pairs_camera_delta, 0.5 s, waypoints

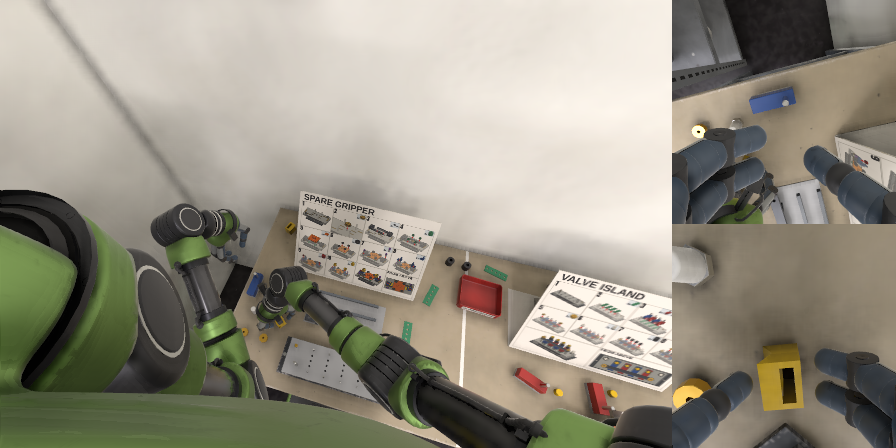R -178 297 920, 0 52 85, 81 -50 30, 39, tips 0 -29 145, 12 27 146, -12 27 147. L -275 69 811, 0 51 86, 58 -70 42, 24, tips 0 21 146, 12 -19 146, -12 -20 147. Base. Head 16 59. Camera 974, 0 -51 -86

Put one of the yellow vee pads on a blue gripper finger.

R: position x=+0 y=+5 z=+9 rotation rx=+0.2 ry=-0.1 rz=+0.0 grip=+1 thumb thumb_x=+0 thumb_y=+1 thumb_z=+0 index index_x=+0 index_y=+0 index_z=+0 middle middle_x=+0 middle_y=+0 middle_z=+0 | L: position x=+0 y=+0 z=+0 grip=-1 thumb thumb_x=+0 thumb_y=+0 thumb_z=+0 index index_x=+0 index_y=+0 index_z=+0 middle middle_x=+0 middle_y=+0 middle_z=+0 | base forward=+0 left=+0 turn_left=+0.0
